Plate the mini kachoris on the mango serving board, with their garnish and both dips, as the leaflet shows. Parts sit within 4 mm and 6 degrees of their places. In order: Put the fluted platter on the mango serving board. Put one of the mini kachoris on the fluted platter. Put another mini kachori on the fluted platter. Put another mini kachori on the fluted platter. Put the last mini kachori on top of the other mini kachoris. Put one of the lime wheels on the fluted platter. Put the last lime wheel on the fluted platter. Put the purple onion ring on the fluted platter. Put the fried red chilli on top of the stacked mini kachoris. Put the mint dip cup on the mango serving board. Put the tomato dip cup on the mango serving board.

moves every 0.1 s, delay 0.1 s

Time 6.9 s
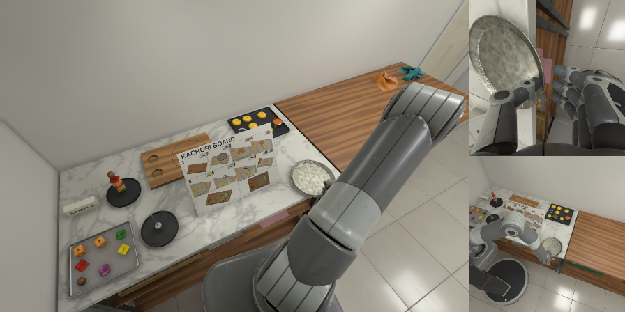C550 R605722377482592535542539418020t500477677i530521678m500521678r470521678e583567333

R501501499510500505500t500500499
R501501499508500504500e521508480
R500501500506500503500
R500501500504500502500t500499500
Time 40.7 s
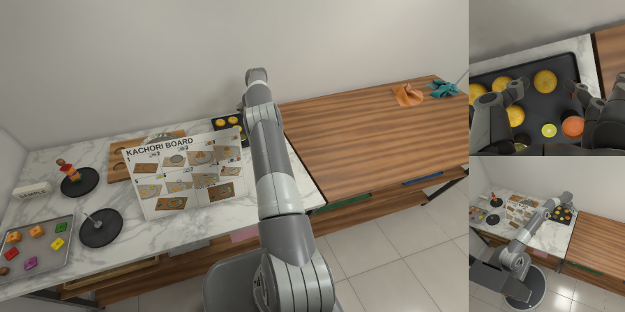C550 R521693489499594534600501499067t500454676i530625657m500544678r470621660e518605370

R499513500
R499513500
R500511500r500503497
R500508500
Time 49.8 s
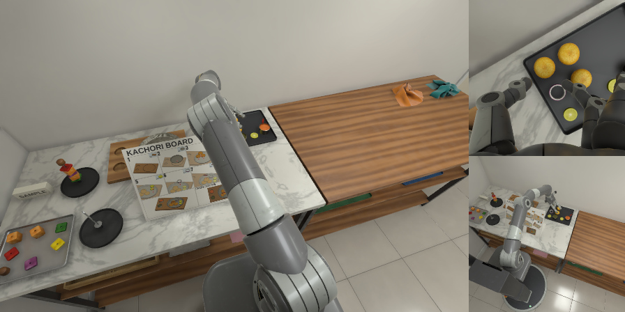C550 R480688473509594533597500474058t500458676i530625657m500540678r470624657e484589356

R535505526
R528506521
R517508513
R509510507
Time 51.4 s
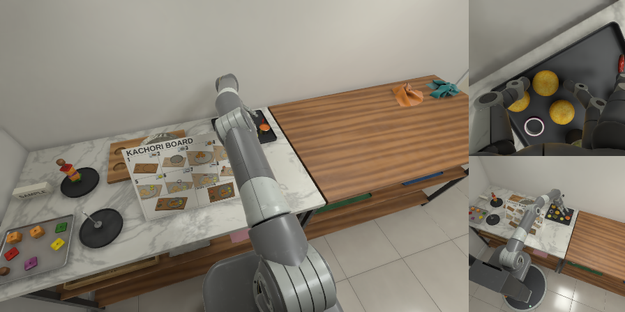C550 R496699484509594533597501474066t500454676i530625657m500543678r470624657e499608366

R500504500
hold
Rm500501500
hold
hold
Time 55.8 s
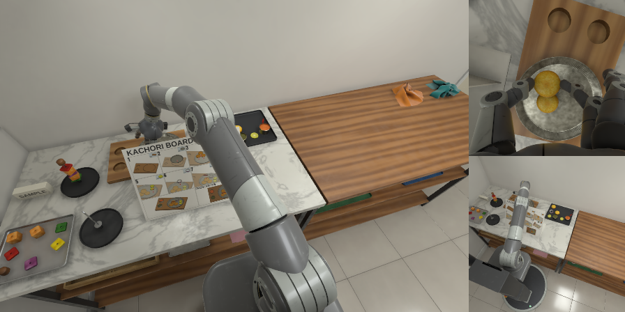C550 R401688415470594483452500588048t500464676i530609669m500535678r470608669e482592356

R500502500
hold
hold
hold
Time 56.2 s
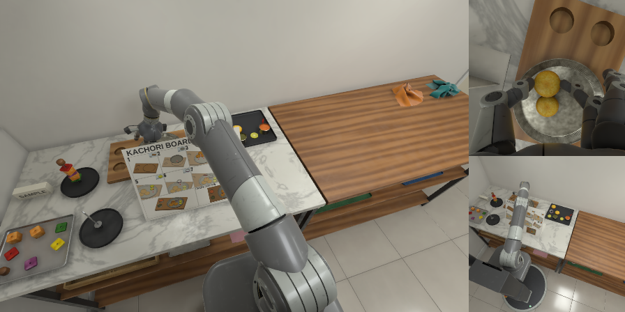C550 R400690415471594483451501587048t500464676i530609669m500535678r470608669e481593356

R500506501
R500512501
R500513500
R500509500
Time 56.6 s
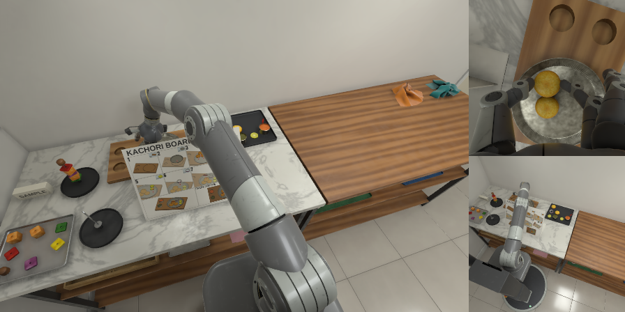C550 R400692415471594483451501587048t500464676i530609669m500535678r470608669e481595356

R500504499
R500502500
R500501500
hold
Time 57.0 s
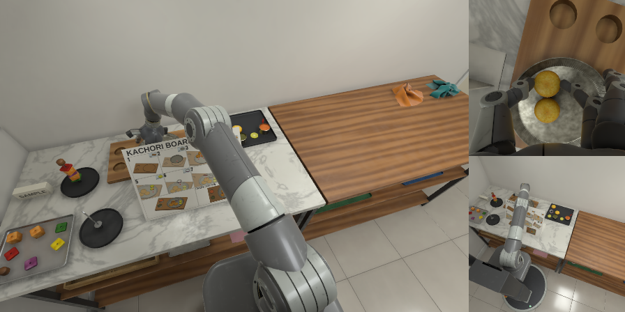C550 R400695415471594483451501587048t500464676i530609669m500535678r470608669e481596356

hold
Rt500504499m500494499
Rt500501500m500498500
Rt500499500m500501500
Rt500498500m500502500
Rt500496500m500503500
Rt500496500m500504500
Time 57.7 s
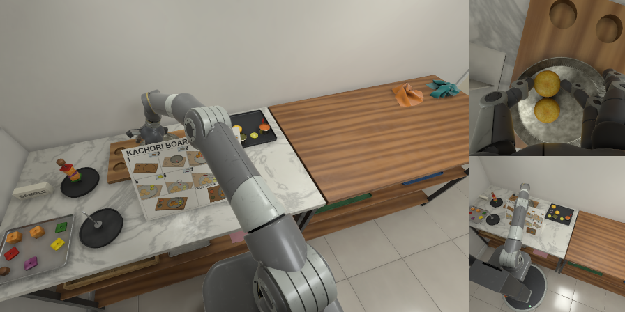C550 R400695415471594483451501587050t500463676i530609669m500537678r470608669e481596356

Rt500495500i500502499m500503500r500502499
Rt500495500m500501500
R500499499
R500491499t500496500
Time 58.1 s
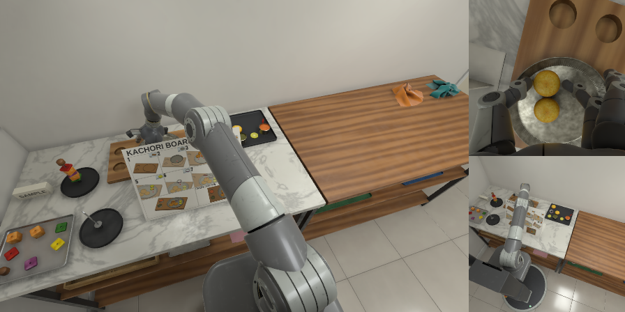C550 R400695415471594483451501587057t500459676i530610668m500540678r470610668e481596356

R502481501
R514477507500502500500t500499500i500505496r500505496
R527481514500506500500t500501500i500509493r500509493
R540487521500510499500i500511492r500511492
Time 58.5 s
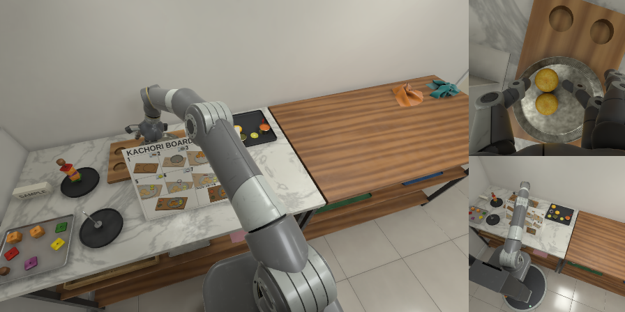C550 R403689416471594483452501588060t500456676i530611667m500540678r470611667e483591356

R549493525500514498500i500508494r500509494
R554498527501517498500i500505496r500505496
R556501528501518498500r500502498
R556502528500520497500i500502498r500502498
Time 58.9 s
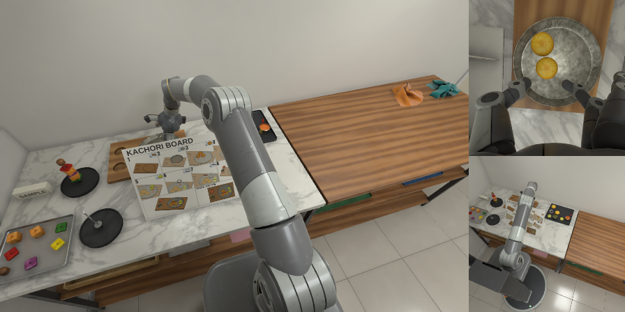C550 R423685427470595490471500596060t500457676i530623659m500540678r470623659e494582357

R556502528500521497500r500504496
R555502528500521497500
R556502528500521497500
R556503528500521497500r500504496
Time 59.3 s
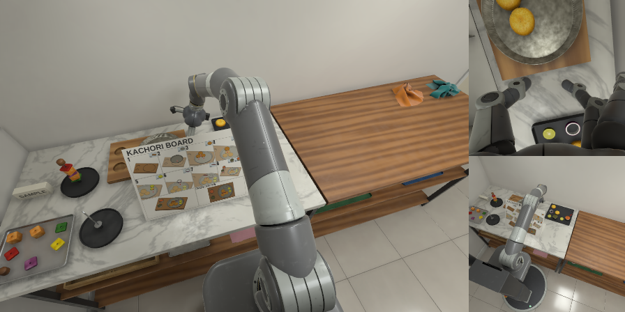C550 R448686440472596500502501600059t500457676i530624657m500540678r470622659e504577359

R555502529500521497500r500503497
R555502528499521497500
R555503527499520497500
R553503528500518497500
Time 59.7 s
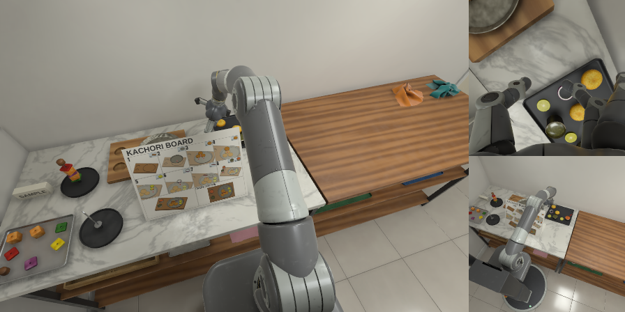C550 R473687453477597507535501594059t500457676i530624657m500540678r470621660e511579361

R549503526500516498500
R542505522500512498500
R535507518500509499500r500503497
R522509512500506499500
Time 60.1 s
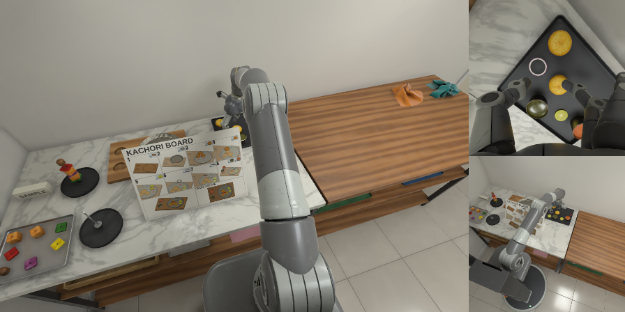C550 R495689464482598511556501583059t500457676i530625657m500540678r470621660e517586365

R512509506500503499500
R504507502r500503497
R501504500
Rr500503497
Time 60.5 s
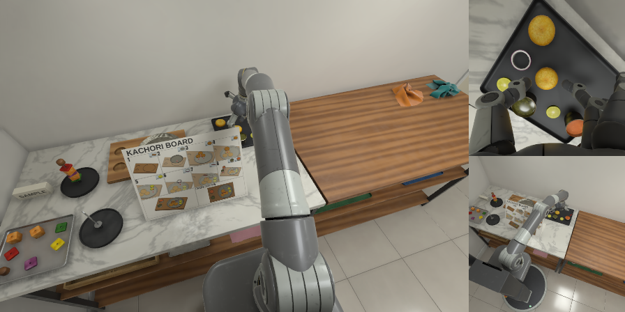C550 R501692467484598511561501579059t500457676i530625657m500540678r470620661e519591367

Rr500503497
Rr500503497
Rr500503497
R500501500t500496500m500504500r500503497
R500506500
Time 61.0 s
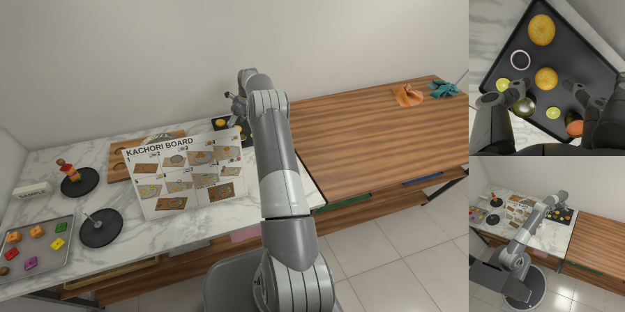C550 R501693467484598512561501579060t500457676i530625657m500540678r470617664e519591367

R500511500t500497500r500505496
R500513500
R500512500r500506495
R500509500r500505496
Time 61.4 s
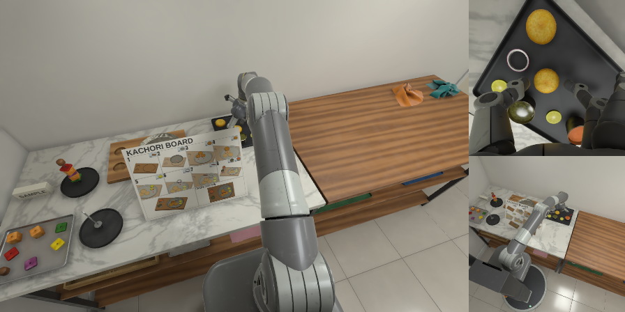C550 R501698467484598511561501579066t500454676i530625657m500544678r470620661e519593367

R500506500r500504496
R500504500
R500502500
hold
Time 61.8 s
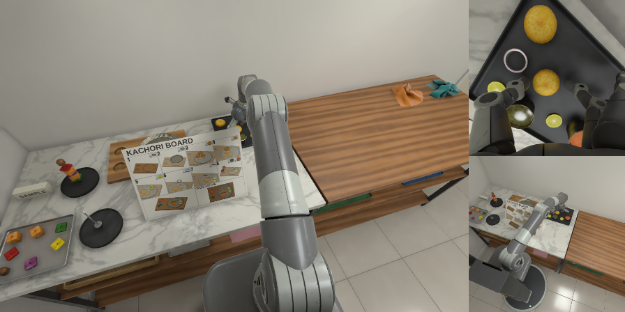C550 R501700467484598512561500579066t500454676i530625657m500543678r470624658e519595368

hold
Rt500505500m500495500
hold
Rt500505500
Rt500505500m500495500
Rt500505500
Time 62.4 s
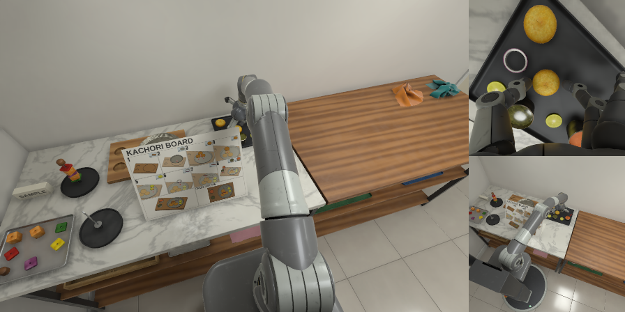C550 R501700467484598512561500579058t500459676i530625657m500540678r470624657e519595368

Rt500505500m500495500
Rt500505500
Rt500505500m500496500
Rt500502500i500499501
Rt500504499i500495504m500492499r500496504
Ri500493506r500493506
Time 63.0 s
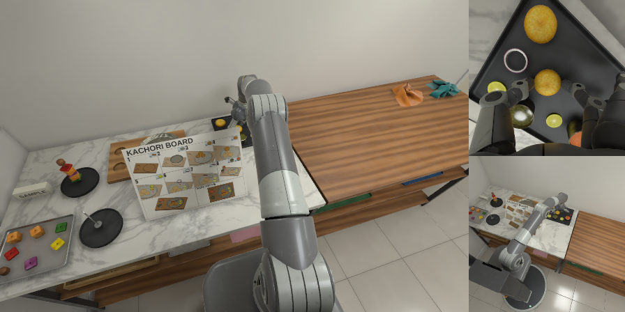C550 R501700467484598512561500579051t500464676i530624657m500538678r470624657e519595368

Rt500505499i500492506m500491499r500493506
Ri500493506r500494505
R500497500t500505499i500493505r500494505
R500490500t500506499i500493505r500495503
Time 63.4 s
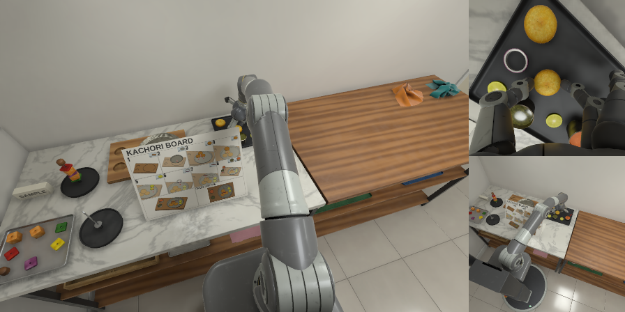C550 R501700467484598512561500579049t500464676i530616664m500537678r470617663e519595368

R495481499500501500500m500492498r500499501
R487475495
R474476490500503500500e490476491
R460482485500505500500
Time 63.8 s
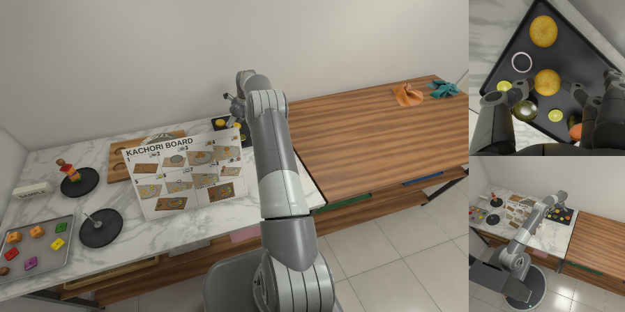C550 R499693466484598512562501579049t500464676i530610668m500536678r470613667e517590366

R450489481500506500500i500498501r500501499
R443493479500507500500
R442496478499509500500
R442497478499509500500
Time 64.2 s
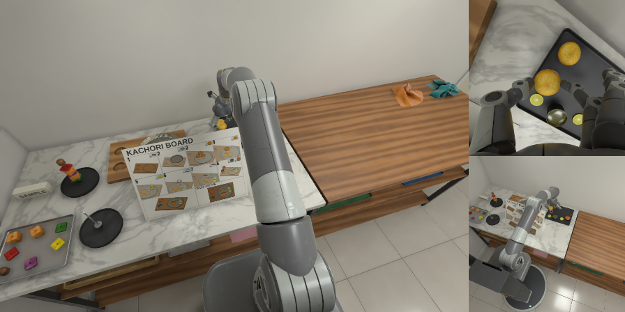C550 R478687459485598514569501572049t500464676i530608669m500536678r470613667e507580360

R442497479500509499500
R441498478500509499500
R441498478500510500500
R442498478500510500500
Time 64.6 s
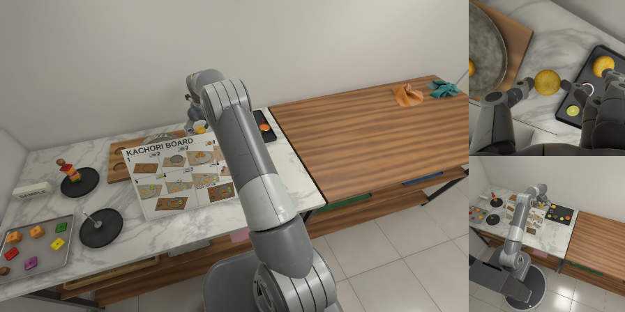C550 R452686449488598515579501561049t500464676i530607670m500536678r470611668e491577354

R442498478500509500500
R441499478501509500500
R442499479501508500500
R445500479500507500500
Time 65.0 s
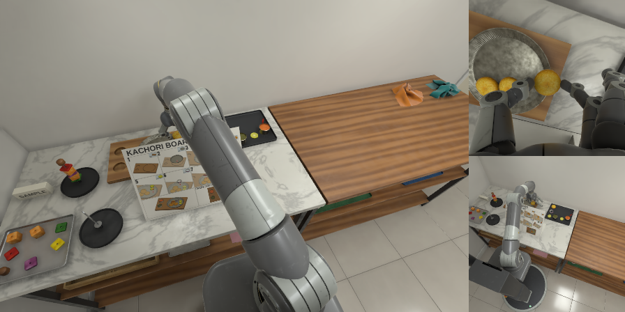C550 R426685439490598517587501548049t500464676i530607670m500536678r470611668e475580346

R452502482500506500500
R459504484500505500500
R470506489500503501500
R483509494500502501500
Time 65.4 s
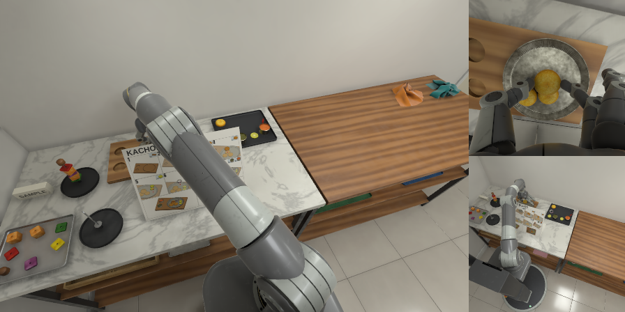C550 R404686431492598518592500539049t500464676i530607670m500536678r470611668e463589341

R494509498
R498506499
R499502500
hold
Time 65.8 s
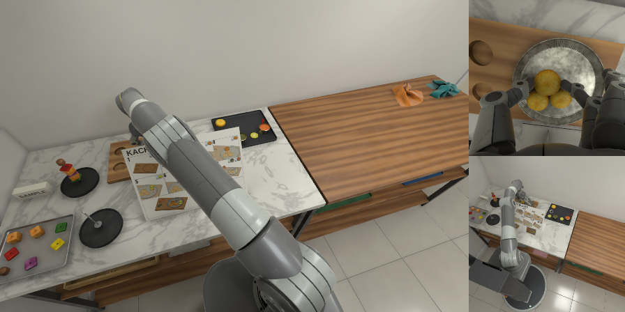C550 R399690429492598518593501538049t500464676i530607670m500536678r470611668e461593340

hold
hold
R501506500
R501513500
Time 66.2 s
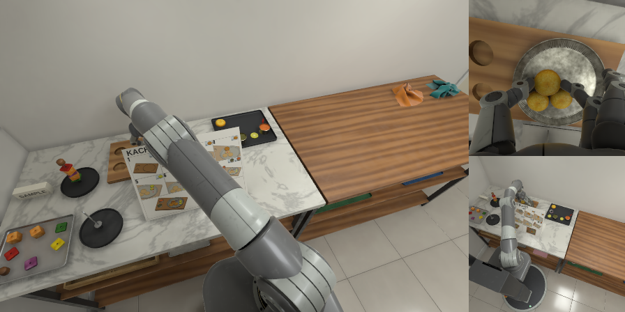C550 R399690429492598518593501538049t500464676i530607670m500536678r470611668e461593341

R500513500
R500508500
R500504500
R500502500
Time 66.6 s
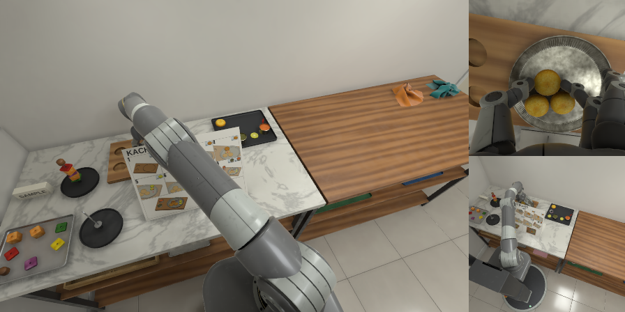C550 R399695429492598518593501538049t500464676i530607670m500536678r470611668e461596341

R500501500
hold
hold
Rt500503499m500496499r500502499
Rt500499500m500499500r500501500
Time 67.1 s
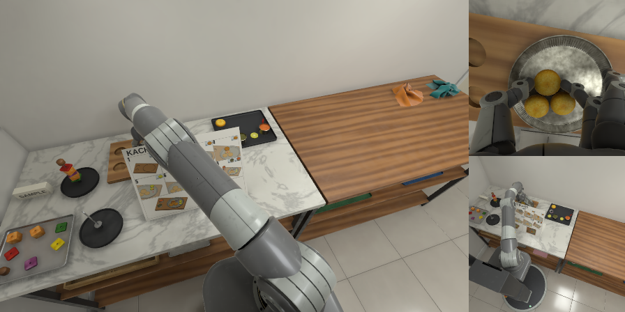C550 R399695429492598518593501538049t500464676i530607670m500536678r470611668e461596341

Rt500498500m500501500
Rt500497500m500503500
Rt500496500m500504500
hold
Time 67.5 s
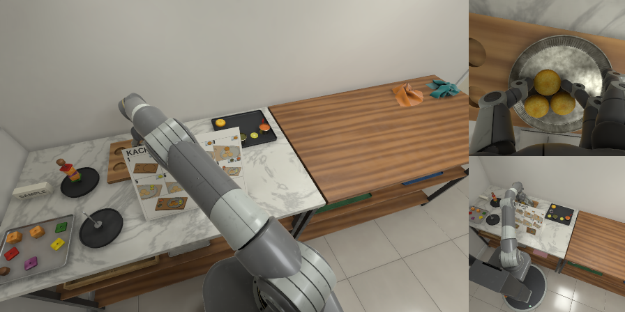C550 R399695429492598518593501538054t500462676i530607670m500539678r470611668e460596341

Rt500496500i500506496m500501500r500505496
Ri500511492r500507494
R501495500
R501485500t500499500
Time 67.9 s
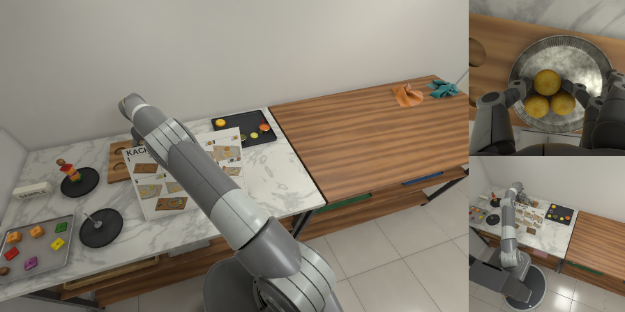C550 R399695429492598518593501538059t500458676i530615665m500540678r470613667e461596341

R508478504501501500500i500505496r500505496
R521477511i500505496
R535482520502502500500i500505497r500512490
R546489526503504500500i500504497
